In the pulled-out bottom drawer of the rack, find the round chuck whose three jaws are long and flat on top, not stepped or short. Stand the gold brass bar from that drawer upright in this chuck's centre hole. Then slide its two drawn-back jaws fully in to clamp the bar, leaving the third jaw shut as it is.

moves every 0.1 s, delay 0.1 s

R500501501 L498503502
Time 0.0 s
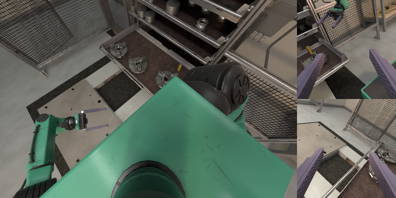C568 R523646327407521531523469592080e565591251 L441637280596518521518520404080e415595213

R501501503499501500500
R503500507498502499500 L498503503
R507498514496505499500
R511495522494509498500
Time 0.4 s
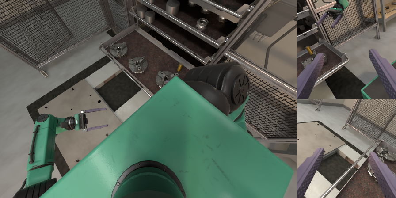C568 R524645329408522533525471592080e565591251 L441637280596518522518520404080e415595213

R515493530492512497500
R519491534491514497500e500496494
R520491536490516497500e497499494
R520491537490516497500e496501495
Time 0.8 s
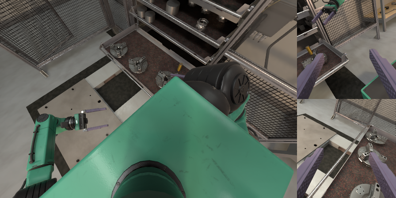C568 R533640343418532548544482588080e567589252 L441637280596518522518520404080e415595213

R521490537490516497500e499500498
R521491537490516496500e503497501
R521491537490516496500e502499503
R521491537490516497500e504499505
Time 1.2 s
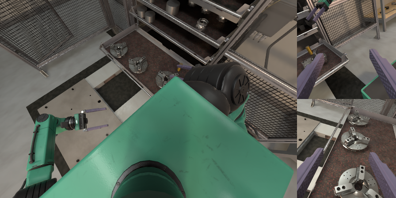C568 R542635359433544559563492577080e568590255 L441638280596518522518520404080e415595213

R521491536490516497500e505500508
R521491536490516496500e503503511
R522491536490517496500e505501514
R522491536490517496500e508497518
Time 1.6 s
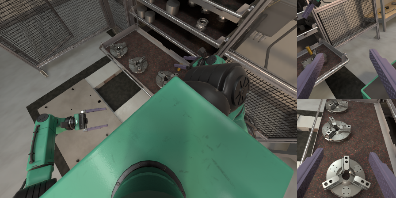C568 R552630374450557565579499561080e571591264 L441637280596518522518520404080e415595213

R522492535489516496500
R521492535489516497500
R521492535490516496500e498505528
R522492535490516496500e490510533
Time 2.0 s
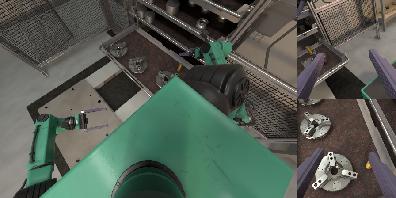C568 R562625389469569565591503541080e573591279 L441638280596518522518520404080e415595213

R522492535490516496500e482513539
R522492534490516496500e470515547
R522492533489516496500e463510551
R520492532489516496500e465498552
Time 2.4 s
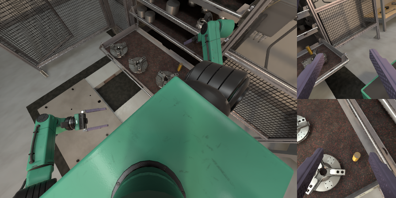C568 R572619403487579559598503518080e562595302 L441637280596518522518520404080e415595213

R516494526491513497500e474491542
R512496518493509497500e484490527
R507499512496506498500e491493515
R503501508498503499500e496497506
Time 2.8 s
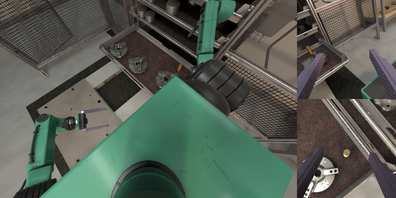C568 R578617411498585552600501502080e553590317 L441638280596518522518520404080e415595212

R502501506499502499500e499500502
R501501505499501499500e499500500
hold
R500503503
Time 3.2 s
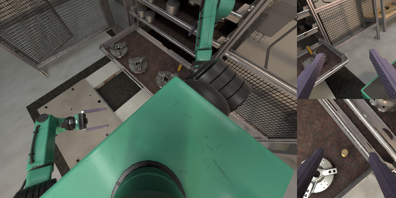C568 R578616412500586551600500501080e552589319 L441638280596518522518520404080e415595213

hold
hold
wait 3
R500504504
R499504505
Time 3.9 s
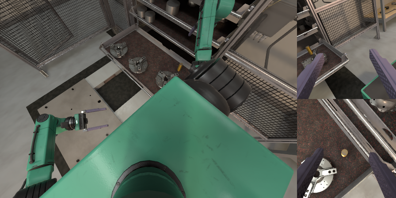C568 R579616412500586551600500501080e552589319 L441638280596518522518520404080e415595213

R499503504
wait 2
R500503502 L498504502
R500506503e502506497 L498507502e500504487
R500511503e502511497 L498511503e500509486
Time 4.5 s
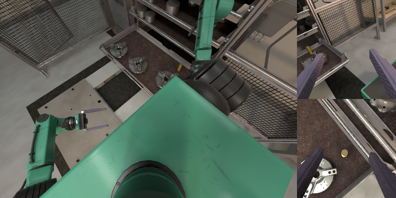C568 R578617413500586551600500501080e552589319 L441638280596518522518520404080e415595213

R499515503e502516497 L498515503e500514486
R499519502e502520496 L498520502e500517486
R500523502e502522496 L498524502e500519488
R500527502e502523495 L498527502e501521490
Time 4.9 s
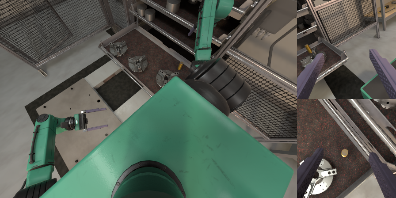C568 R578617413500586551600500501080e552589319 L441638280596518522518520404080e416595213

R500526503e502523495 L499526503e501521490
R500523503e502522496 L499524503e500520488
R500521503e502522497 L498522502e499519487
R500522502e502522496 L498522502e499520487
